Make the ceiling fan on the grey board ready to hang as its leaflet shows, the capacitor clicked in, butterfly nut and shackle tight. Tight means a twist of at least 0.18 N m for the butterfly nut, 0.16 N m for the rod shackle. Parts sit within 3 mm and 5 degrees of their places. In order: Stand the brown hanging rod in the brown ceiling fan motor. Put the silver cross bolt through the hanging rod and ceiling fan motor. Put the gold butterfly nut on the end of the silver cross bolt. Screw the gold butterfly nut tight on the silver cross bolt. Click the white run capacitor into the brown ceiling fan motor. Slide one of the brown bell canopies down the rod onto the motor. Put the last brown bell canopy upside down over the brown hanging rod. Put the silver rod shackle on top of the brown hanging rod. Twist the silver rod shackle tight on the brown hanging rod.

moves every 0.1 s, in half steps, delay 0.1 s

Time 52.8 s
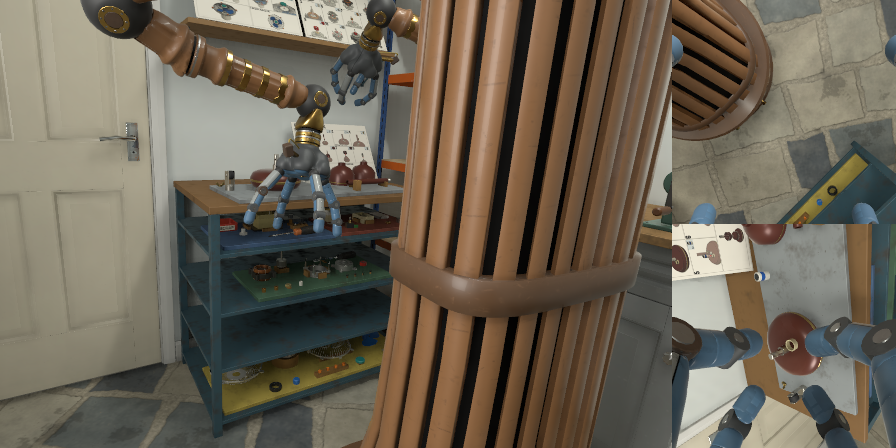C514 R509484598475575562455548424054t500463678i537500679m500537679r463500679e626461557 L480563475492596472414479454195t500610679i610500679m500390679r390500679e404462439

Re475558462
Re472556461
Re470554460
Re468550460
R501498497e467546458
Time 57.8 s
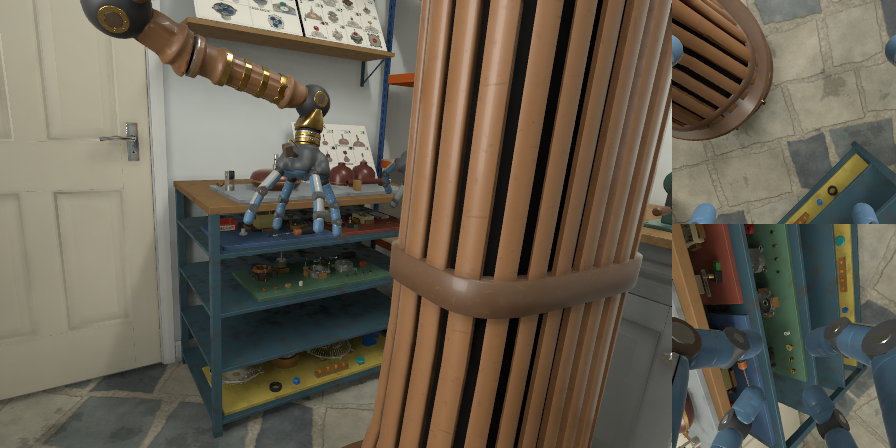C514 R554560561478575562452547426054t500463678i537500679m500537679r463500679e614504424 L480563475492596472414479454195t500610679i610500679m500390679r390500679e404462439

R587552496499508498500e512490479
R588552498500508500500e509492484
R590548499500508500500e513494489
R591546501499506498500e517494494
R595550500497506499500e519496500
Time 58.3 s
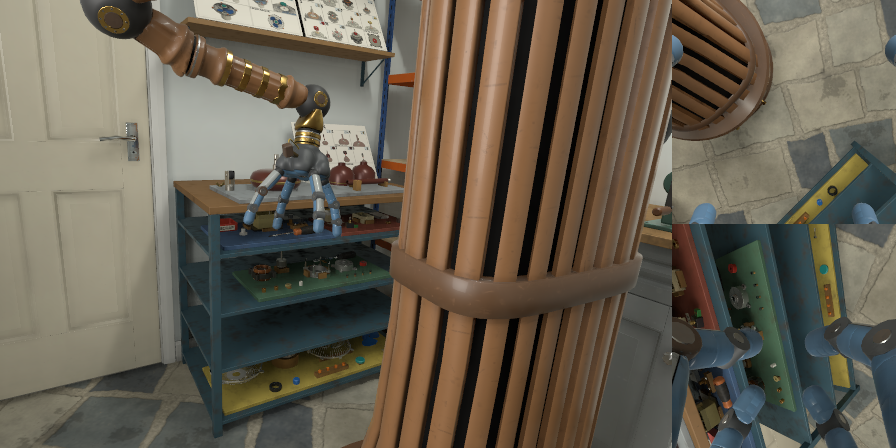C514 R579574561482575563447547429054t500463678i537500679m500537679r463500679e618501418 L480563475492596472414479454195t500610679i610500679m500390679r390500679e404462440

R599552499498508501500
R596550497500508500500
R591548495499508498500
R586546492499506498500
R580542492499506498500e519498506
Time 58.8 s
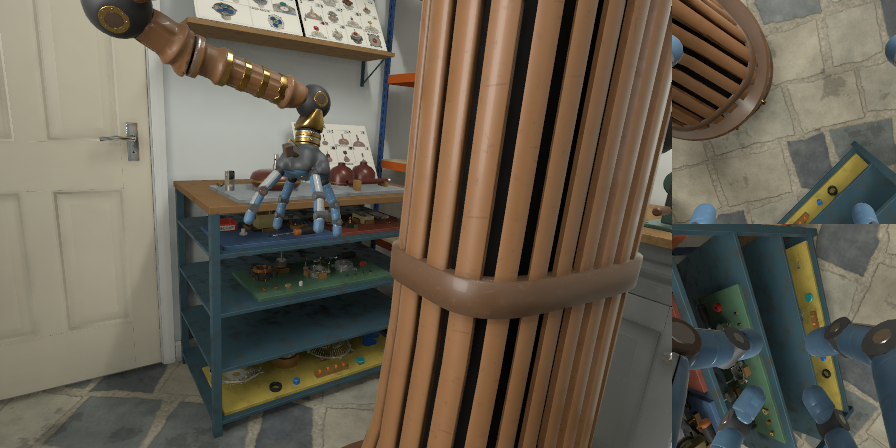C514 R605588560486576563443546432054t500463678i537500679m500537679r463500679e626499419 L480563475492596472414479454195t500610679i610500679m500390679r390500679e404462439

R561534494e511500507
R541524497500504500500
R523512499
hold
hold
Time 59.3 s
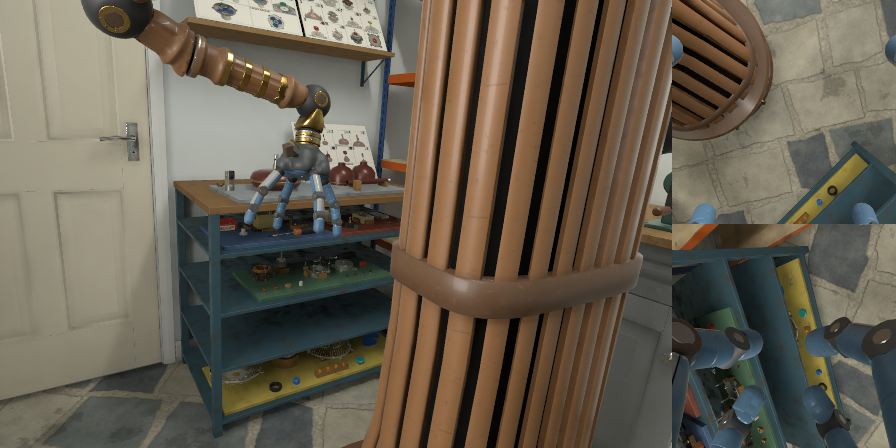C514 R617595560488576564441546434054t500463678i537500679m500537679r463500679e630499420 L480563475492596472414479454195t500610679i610500679m500390679r390500679e404462440

hold
hold
hold
R500500500
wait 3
R501502497 L501500497
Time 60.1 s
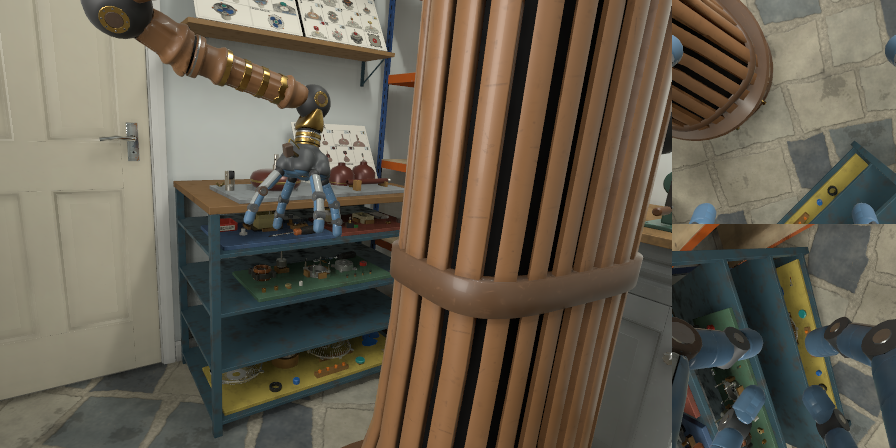C514 R617595560488576564441546434054t500463678i537500679m500537679r463500679e630499421 L480563475492596472414479454195t500610679i610500679m500390679r390500679e404462440

R501506497 L501504497
R500512500e496514501 L502512499e500512500
R500518500e496524501 L502518499e500522500
R500524500e500530500 L501524497e497528499
R501528497e500534500 L499530498e497530499
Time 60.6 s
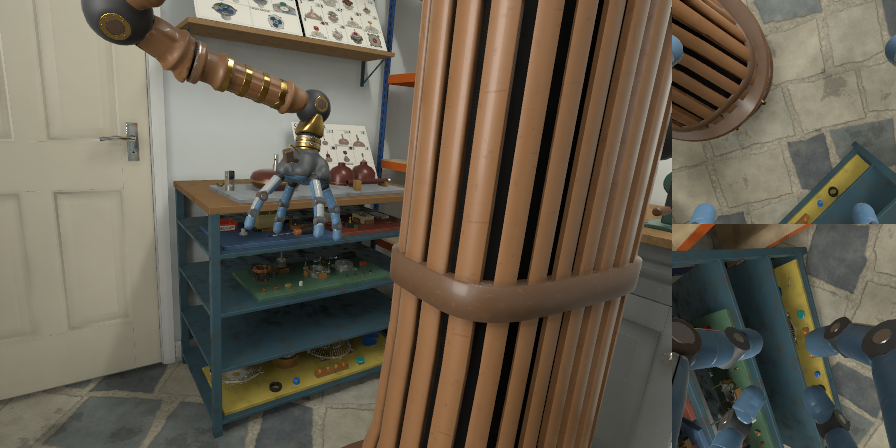C514 R617599560488576564441546434054t500463678i537500679m500537679r463500679e630502421 L480567475492596472414479454195t500610679i610500679m500390679r390500679e404465440

R501536497e498538501 L499536498e500538500
R501542497e499540503 L502540499e500540500
R500546500e499542504 L502546499e503542501
R500546500e499542504 L501548497e502542499
R500542500e501542504 L501544497e500542500
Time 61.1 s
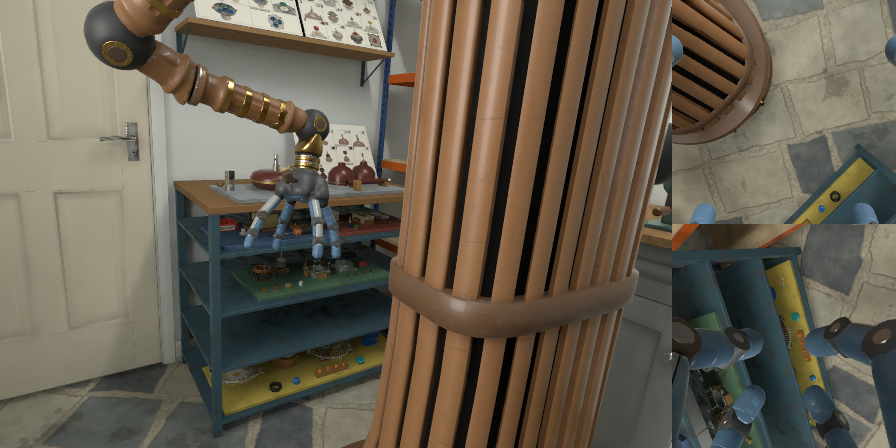C514 R617611560488576563441546434054t500463678i537500679m500537679r463500679e630512421 L480578475492596472414479454195t500610679i610500679m500390679r390500679e405475440

R501540497e501542502 L501542497e500542500
R501540497e498542501 L501540497e500540500
R502538499e498542501 L502538499e500540500
R500538500e499542503 L500538500e500540500
R499540498e501542502 L499540498e500540500
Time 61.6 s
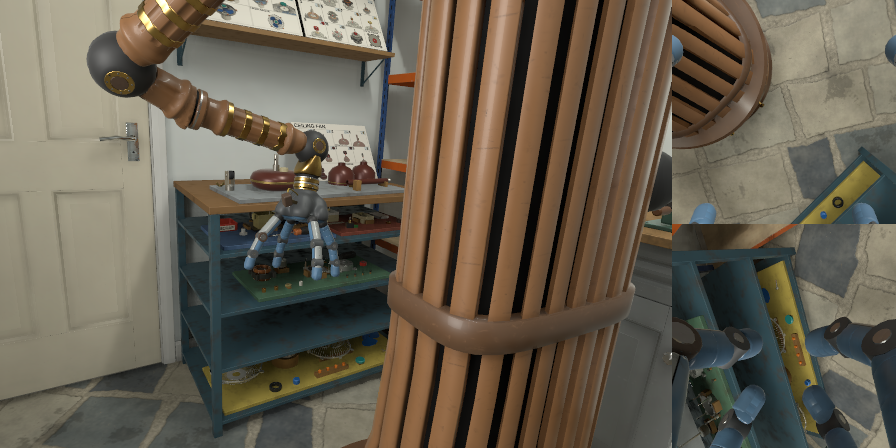C514 R617622560488576564441546434054t500463678i537500679m500537679r463500679e630523421 L480590475492596472414479454195t500610679i610500679m500390679r390500679e405487440

R499538498e500542500 L501538497e498540501
R502540499e498542501 L502540499e500542500
R502538499e499542503 L500538500e500540500
R500540500e501542502 L499540498e500540500
R499540498e501542502 L501540497e500540500
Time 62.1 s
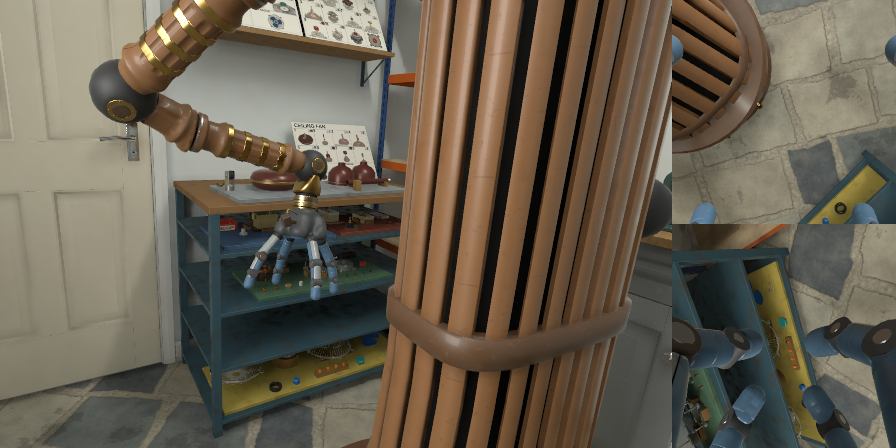C514 R617633560488576564441546434054t500463678i537500679m500537679r463500679e630535421 L480601475492596472414479454195t500610679i610500679m500390679r390500679e405498439

R501538497e498542501 L502538499e500540500
R502540499e498542501 L502540499e500540500
R500542500e499542503 L501542497e500540500
R500540500e501540502 L499540498e500540500
R501538497e500540500 L500536500e499538498
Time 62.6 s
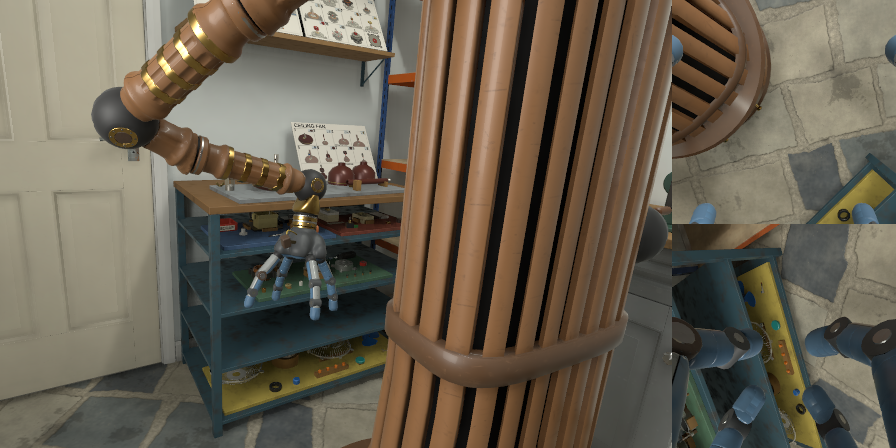C514 R617645560488576564441546434054t500463678i537500679m500537679r463500679e630546421 L480613475492596472414479454195t500610679i610500679m500390679r390500679e405510440

R501536497e500540500 L502536499e500538500
R499536498e500540500 L501538497e500538500
R500538500e498540501 L499538498e500538500
R500538500e499540503 L500538500e500538500
R502536499e500540500 L502536499e500538500
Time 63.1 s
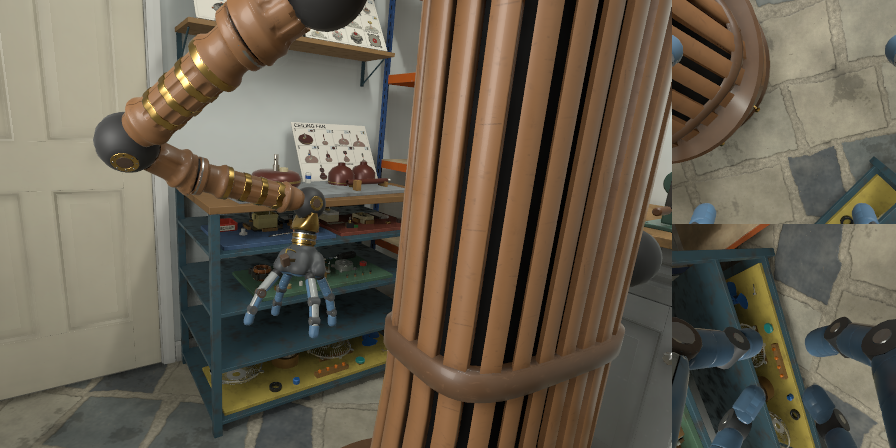C514 R617656560488576564441546434054t500463678i537500679m500537679r463500679e630557421 L480624475492596472414479454195t500610679i610500679m500390679r390500679e405520439

R502540499e500540500 L501540497e500540500
R500538500e500540500 L499538498e499540498
R499538498e498540501 L500540500e500540500
R501538497e498540501 L502538499e500538500
R502538499e501540502 L502538499e500538500
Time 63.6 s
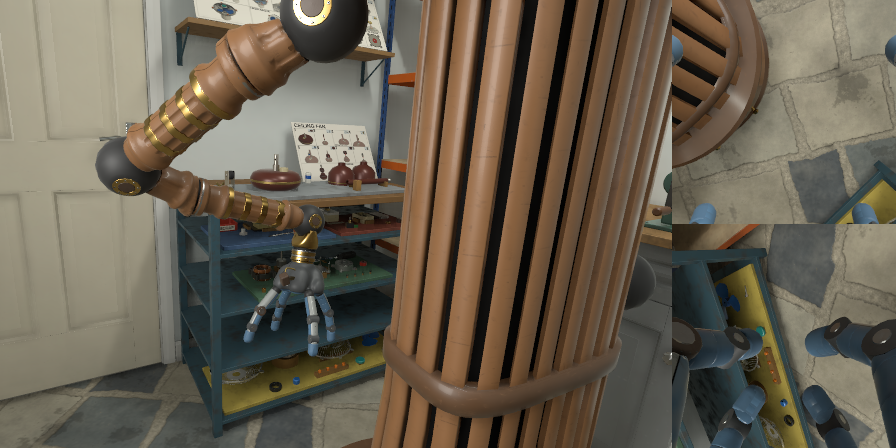C514 R617667560488576563441546434054t500463678i537500679m500537679r463500679e630568421 L480635475492596472414479454195t500610679i610500679m500390679r390500679e405531439

R500538500e501540502 L502538499e500538500
R500538500e499540503 L501538497e500538500
R500538500e498540501 L499536498e499538498
R499538498e500540500 L500538500e499538498
R499538498e500540500 L500538500e500540500
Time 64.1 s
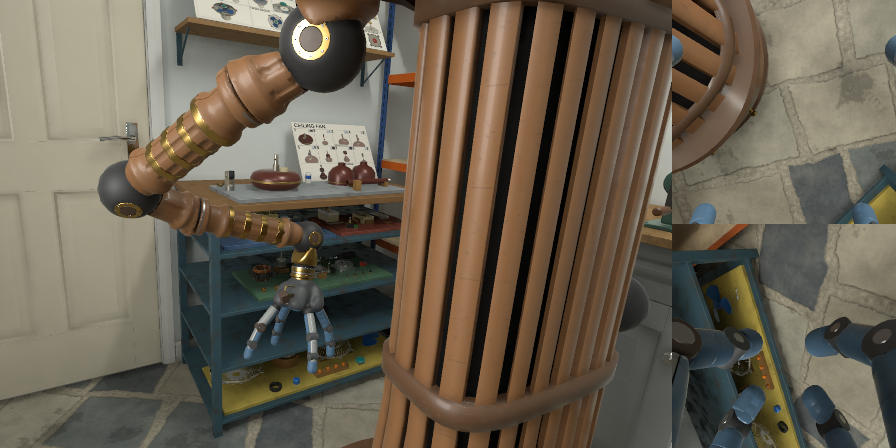C514 R617677560488576564441546434054t500463678i537500679m500537679r463500679e630578421 L480645475492596472414479454195t500610679i610500679m500390679r390500679e405542439

R502538499e500540500 L501538497e500538500
R502538499e500540500 L501538497e498538501
R500540500e501542502 L500540500e500540500
R500538500e498542501 L500538500e500540500
R500534500e497540499 L502534499e498538501
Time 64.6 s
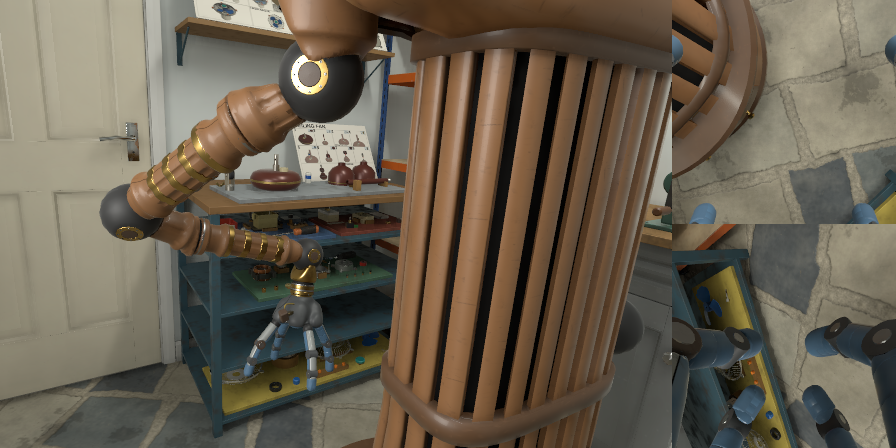C514 R617689560488576564441546434054t500463678i537500679m500537679r463500679e630590421 L480656475492596472414479454195t500610679i610500679m500390679r390500679e405553440

R499528498e499538496 L502530499e497536499
R501522497e501532497 L499524498e497530499
R502516499e500522500 L499516498e497518499
R500510500e499512503 L500508500e500510500
Le500504500
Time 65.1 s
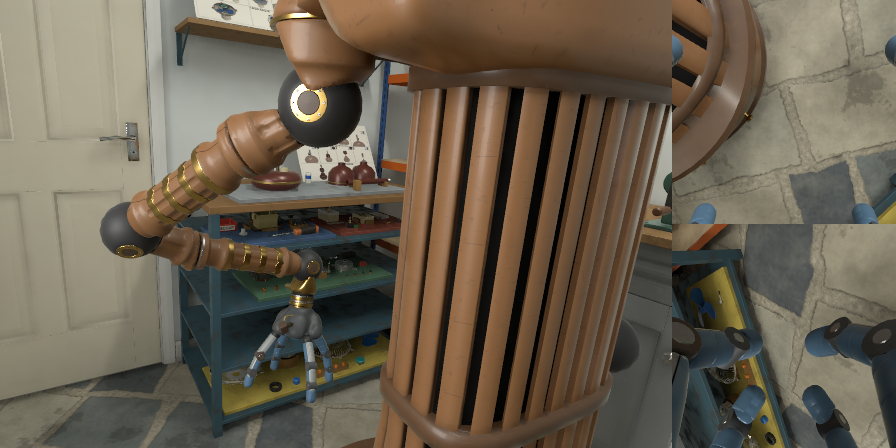C514 R617695560488576564441546434054t500463678i537500679m500537679r463500679e630598420 L480663475492596472414479454195t500610679i610500679m500390679r390500679e404562439

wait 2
R501502497 L502502499
R502508499e501508502 L502508499e500508500
R500520500e501522502 L500520500e500518500
R500532500e498534501 L499532498e498532501
R500542500e499542503 L499542498e500540500
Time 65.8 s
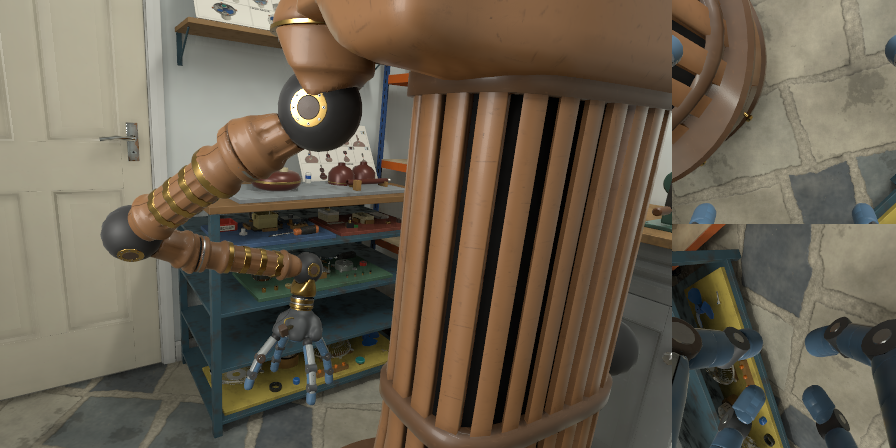C514 R617697560488576563441546434054t500463678i537500679m500537679r463500679e630601421 L480665475492596472414479454195t500610679i610500679m500390679r390500679e404564440

R500550500e499544504 L500550500e502546499
R499548498e501542504 L502550499e502546499
R500542500e501542502 L502542499e500542500
R502540499e498542501 L501538497e500540500
R502540499e498542501 L499540498e499540498
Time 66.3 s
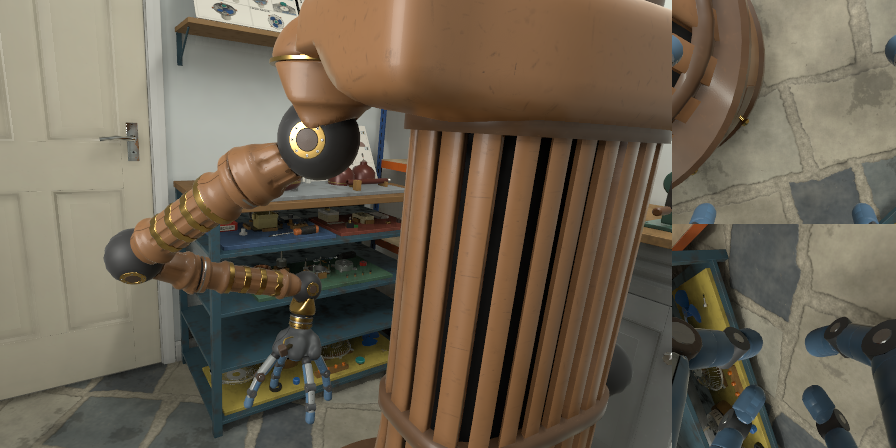C514 R617710560488576563441546434054t500463678i537500679m500537679r463500679e630613421 L480678475492596472414479454195t500610679i610500679m500390679r390500679e405576440

R500538500e501540502 L500540500e500540500
R500538500e501540502 L500540500e500540500
R499538498e500540500 L502538499e500540500
R499538498e500540500 L502538499e500540500
R500538500e498540501 L500538500e500538500
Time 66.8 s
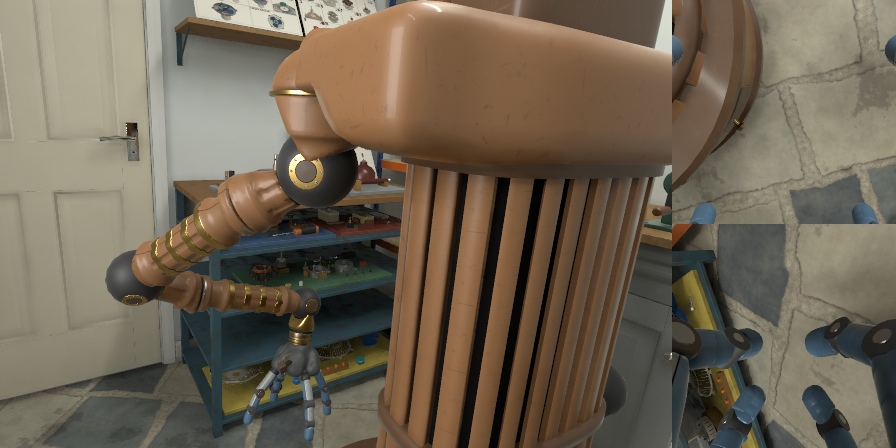C514 R617721560488576563441546434054t500463678i537500679m500537679r463500679e630624421 L480689475492596472414479454195t500610679i610500679m500390679r390500679e405587439

R500538500e499540503 L499538498e499538498
R500538500e501540502 L499538498e499538498
R500536500e500540500 L502536499e498538501
R502530499e499540496 L502528499e496536501
R502516499e499528496 L500516500e496526499
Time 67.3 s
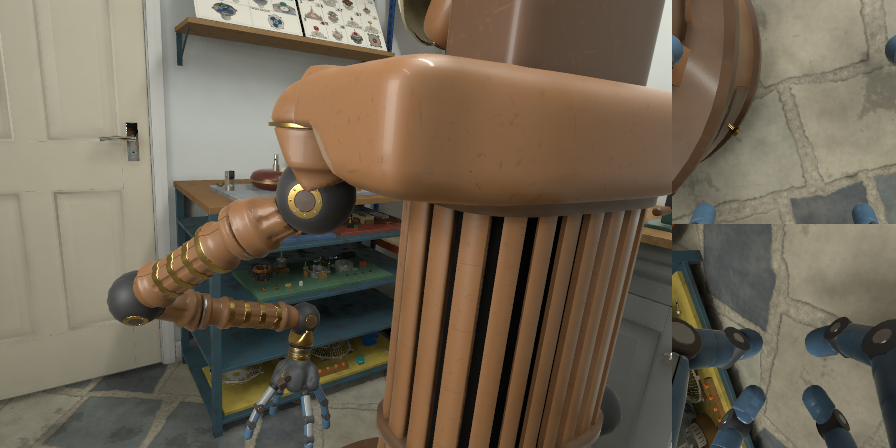C514 R617732560488576564441546434054t500463678i537500679m500537679r463500679e630635421 L480700475492596472414479454195t500610679i610500679m500390679r390500679e405598439

R500504500e499512498 Le497510499
Re501500502
hold
hold
hold
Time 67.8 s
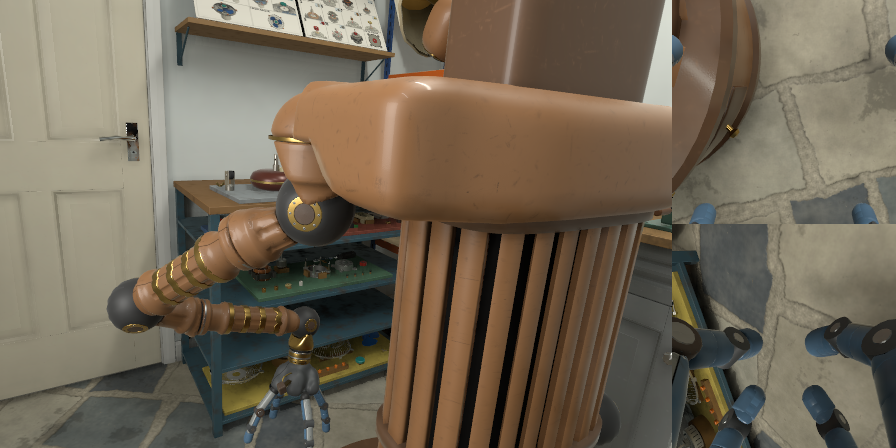C514 R617734560488576564441546434054t500463678i537500679m500537679r463500679e630638421 L480702475492596472414479454195t500610679i610500679m500390679r390500679e404601439

B501499500
B507496502
B517492506
L500502500500498500500 B527486509
B536481511
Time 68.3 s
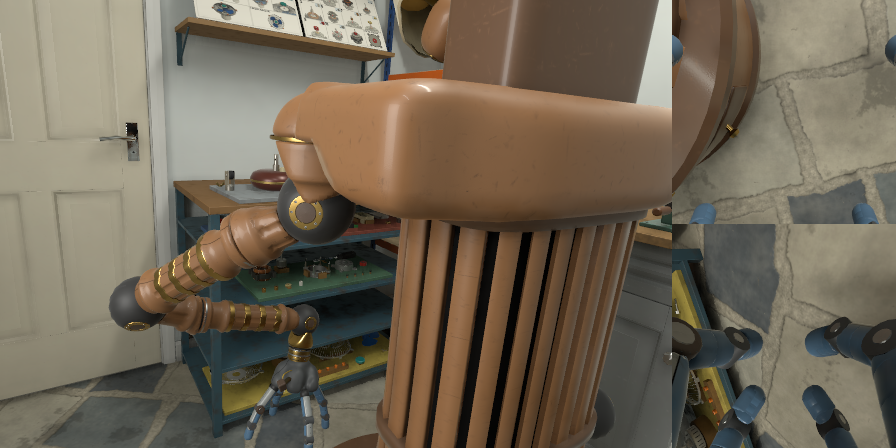C514 R615734566488576564442546433054t500463678i537500679m500537679r463500679e630638425 L479702479492596472414479453195t500610679i610500679m500390679r390500679e404601442

B544478513
B550476516
B554473518
B557471518
B558471518
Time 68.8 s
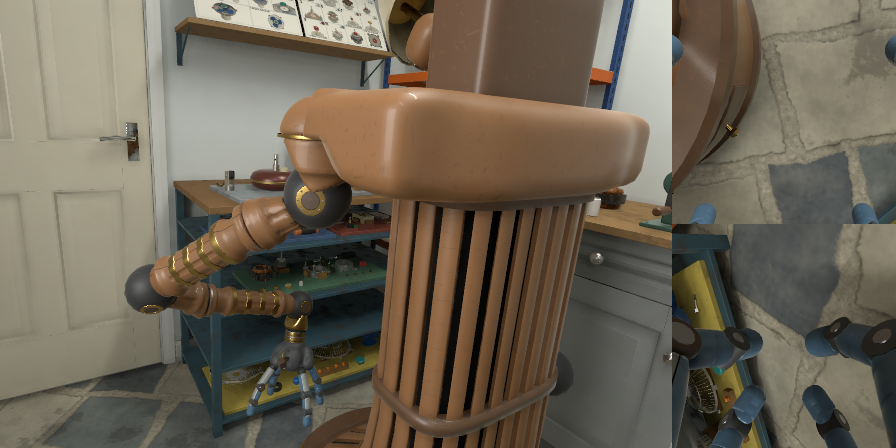C514 R606734599484576563446546430054t500463678i537500679m500537679r463500679e629638457 L475702504494596471417479447195t500610679i610500679m500390679r390500679e402601461

B558472519
B555473518
B551474516
R501498497500500500500 B545477514
B538481512
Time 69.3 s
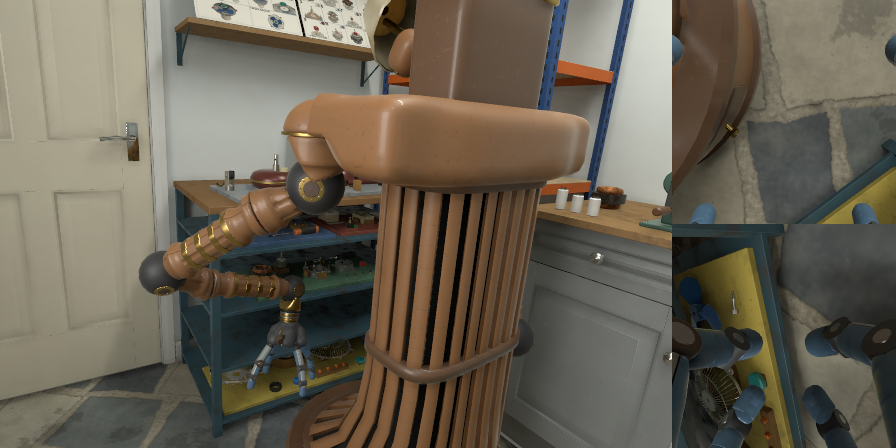C514 R592734636480576561451546426054t500463678i537500679m500537679r463500679e625638496 L468702532496596471421479442195t500610679i610500679m500390679r390500679e398601485

B529485510
R500498500 B520490507
B510495503
hold
hold
